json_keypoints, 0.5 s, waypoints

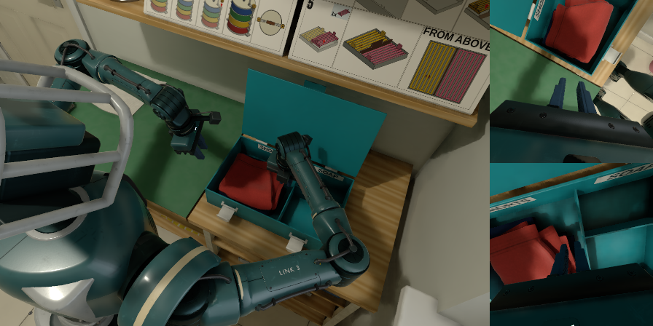R 514 -184 840, 14 2 -99, 15 -99 0, 13. L 389 31 964, 22 -14 -96, -91 -39 -15, 22. Base. Camera 7 -378 1679, 48 33 -82, 57 -82 1
{"right": {"points": [497.9, -185.9, 959.0, 511.8, -167.5, 840.1, 516.6, -200.3, 840.2]}, "left": {"points": [361.7, 47.9, 1080.2, 369.4, 22.7, 961.2, 407.7, 39.4, 967.7]}, "base": [0.0, 0.0, 0.000]}

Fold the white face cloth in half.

{"right": {"points": [487.8, -184.8, 991.9, 501.7, -166.4, 873.0, 506.5, -199.2, 873.1]}, "left": {"points": [361.8, 47.8, 1080.0, 369.4, 22.7, 961.1, 407.8, 39.3, 967.6]}, "base": [0.0, 0.2, 0.000]}
